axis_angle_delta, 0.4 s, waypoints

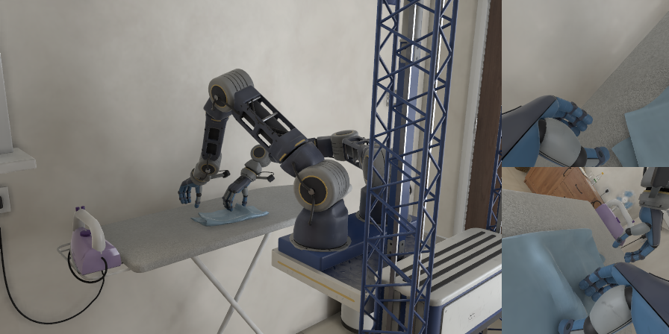R 764 -6 896, 5 9 -99, 0 100 9, 46, tips 12 9 104, 18 67 105, 3 67 105, -11 68 102. L 792 169 944, 10 1 -99, -99 -8 -10, 36, tips 13 -15 105, 17 -63 106, 3 -64 105, -10 -64 102. Camera -619 1012 1498, 76 -60 -25, -62 -79 0

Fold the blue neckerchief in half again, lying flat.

right position: 0.0 -0.1 -0.2; gripper: 4.8; thumb: 0.1 -0.2 0.1; index: 0.0 0.0 0.0; middle: 0.0 0.0 0.0; ring: 0.0 0.0 0.0
left position: 0.6 -1.1 -0.8; gripper: 4.5; thumb: 0.0 0.5 0.0; index: 0.0 -0.5 0.0; middle: 0.0 -0.5 0.0; ring: 0.0 -0.5 0.0
